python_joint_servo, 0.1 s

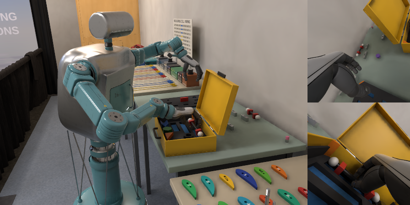R joints 73 31 -89 117 -2 -57 76, 531 14 837, 42 26 -87, 75 45 50, 6, tips 15 36 124, 21 57 125, 4 58 125. L joints 99 90 -70 139 74 -76 51, 427 336 981, 1 -1 -100, -100 0 -1, 50, tips 15 -14 125, 21 -79 125, 4 -79 125. Torso joints 213. Base. Camera 822 -1072 1347, -39 86 -33, 92 40 -5
right.servo_j([1.275, 0.540, -1.561, 2.038, -0.038, -1.003, 1.334])
right.gripper.move(0.006)
right.move_thumb(0.015, 0.036, 0.124)
right.move_index(0.021, 0.057, 0.125)
right.move_middle(0.004, 0.058, 0.125)
left.servo_j([1.721, 1.569, -1.223, 2.420, 1.291, -1.328, 0.888])
left.gripper.move(0.050)
left.move_thumb(0.015, -0.014, 0.125)
left.move_index(0.021, -0.079, 0.125)
left.move_middle(0.004, -0.079, 0.125)
torso.move(0.213)
base.move(0.000, 0.000, 0.000)

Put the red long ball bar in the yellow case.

right.servo_j([1.297, 0.542, -1.566, 2.042, 0.027, -1.011, 1.312])
right.gripper.move(0.000)
right.move_thumb(0.018, 0.056, 0.117)
right.move_index(0.020, 0.044, 0.120)
right.move_middle(0.004, 0.052, 0.122)
left.gripper.move(0.051)
left.move_thumb(0.016, -0.014, 0.125)
left.move_middle(0.004, -0.080, 0.126)
